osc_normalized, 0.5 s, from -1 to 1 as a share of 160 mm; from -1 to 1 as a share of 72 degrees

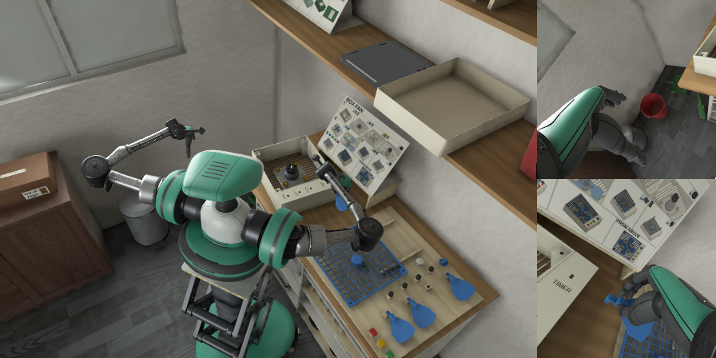R 527 -262 960, 0 0 -100, 78 -63 0, 11, tips 16 35 124, 24 59 126, 6 64 125, -10 43 56, -22 42 51. L 366 405 1096, 0 0 -100, -91 -42 0, 96, tips 15 12 123, 21 -106 124, 4 -106 125, -13 -107 122, -28 -104 102. Base. Camera -603 -473 2271, 60 30 -74, 44 -90 -1

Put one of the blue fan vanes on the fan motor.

[0.348, 0.800, -0.002, 0.001, 0.001, -0.016, 1.00, 0.000, 0.000, 0.000, 0.000, 0.000, 0.000, 0.000, 0.000, 0.000, 0.000, 0.000, 0.000, 0.000, 0.000, 0.000, 0.000, 0.000, 0.000, 0.000, 0.000, 0.000, -1.00, 0.000, 0.000, 0.000, 0.000, 0.000, 0.000, 0.000, 0.000, 0.000, 0.000, 0.000, 0.000, 0.000, 0.000, 0.000, 0.000, 0.000, 0.000]
